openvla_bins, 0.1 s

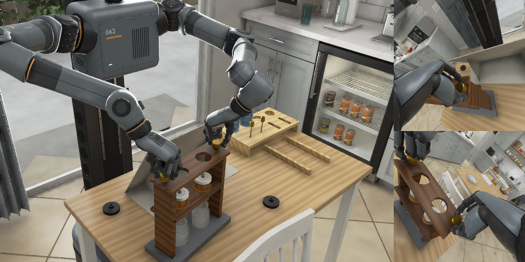R -84 116 1034, -4 86 51, 96 18 -23, 13, tips 16 25 123, 25 65 125, 6 45 64, -14 43 56. L 63 35 1193, -2 88 48, 98 11 -15, 11, tips 17 -29 124, 26 -69 125, 6 -44 64, -13 -41 58. Base. Camera 937, 3 -86 -51

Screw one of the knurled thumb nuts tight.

128 128 128 128 128 128 0 128 128 128 128 128 128 128 128 128 128 128 128 128 128 128 128 136 133 0 128 128 128 128 128 128 128 128 128 128 128 128 128 128 128
